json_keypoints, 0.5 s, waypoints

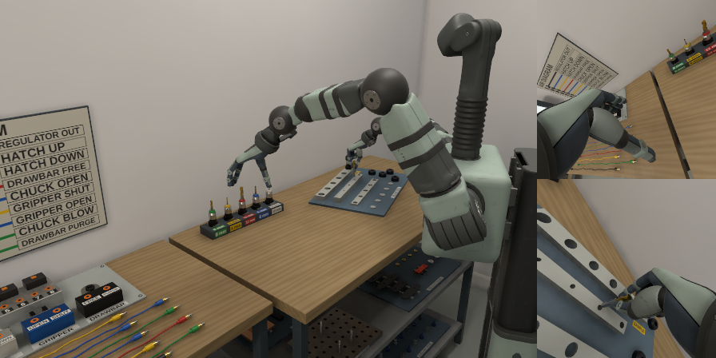R 420 -723 961, -1 0 -100, 97 -24 -1, 0, tips 13 31 105, 13 48 106, 6 37 54, -8 36 48. L 570 72 1155, 0 0 -100, -100 0 0, 81, tips 13 10 103, 18 -89 104, 3 -89 105, -11 -90 102. Base. Camera 144 1107 1579, 32 -88 -35, -94 -33 -3
{"right": {"points": [420.6, -723.6, 1080.8, 410.1, -720.6, 960.9, 429.5, -725.4, 960.7], "thumb": [12.5, 30.6, 104.5], "index": [13.2, 48.4, 105.7], "middle": [5.8, 36.9, 54.4], "ring": [-8.4, 35.7, 48.2]}, "left": {"points": [570.7, 71.6, 1274.9, 520.1, 71.6, 1155.0, 620.7, 71.7, 1154.7], "thumb": [12.6, 10.3, 103.3], "index": [17.7, -89.0, 104.3], "middle": [3.4, -89.5, 105.3], "ring": [-10.6, -90.1, 102.1]}, "base": [0.0, 0.0, 0.000]}

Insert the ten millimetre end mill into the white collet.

{"right": {"points": [485.5, -640.4, 1114.7, 474.1, -638.3, 994.8, 493.6, -642.5, 994.6], "thumb": [13.3, 38.3, 102.3], "index": [14.3, 39.6, 102.7], "middle": [5.8, 36.9, 54.2], "ring": [-8.4, 35.7, 48.1]}, "left": {"points": [570.7, 72.3, 1274.8, 520.2, 72.3, 1154.8, 620.8, 72.3, 1154.7]}, "base": [-0.1, 0.0, 0.000]}
